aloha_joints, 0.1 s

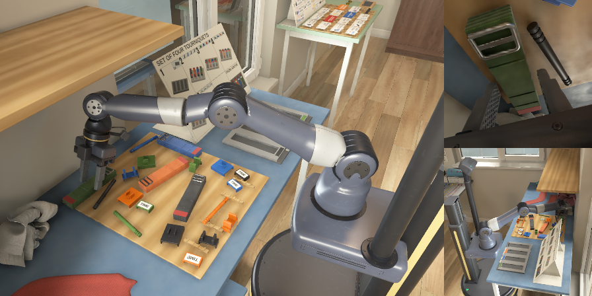R joints -16 73 15 22 81 -65, 728 279 35, 8 41 -91, -98 19 0, 49. Torso joints 325. Base. Camera 138 769 698, 28 -73 -63, -93 -37 0
[-0.280, 1.267, 0.269, 0.386, 1.411, -1.129, 0.44, 0.325, 0.000, 0.000, 0.000]

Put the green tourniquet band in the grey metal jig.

[-0.281, 1.274, 0.265, 0.386, 1.409, -1.130, 0.44, 0.325, 0.000, 0.000, 0.000]
